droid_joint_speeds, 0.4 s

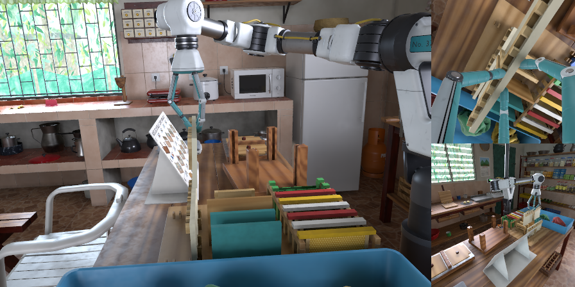R joints 102 62 -90 94 -85 99 42, 513 -314 315, 1 -1 -100, -99 16 -1, 32, tips 0 -1 198, 28 18 200, -27 18 200. Torso joints 417. Base. Camera 634 544 496, -21 -94 -26, -97 22 -4

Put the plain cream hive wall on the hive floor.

[0.11, 0.59, 0.10, 0.45, 0.03, 0.22, -0.17, 0.80, 0.000, 0.000, 0.000, 0.000, 0.000, 0.000, 0.000, 0.000, 0.000, 0.005, 0.000, 0.000, 0.000]
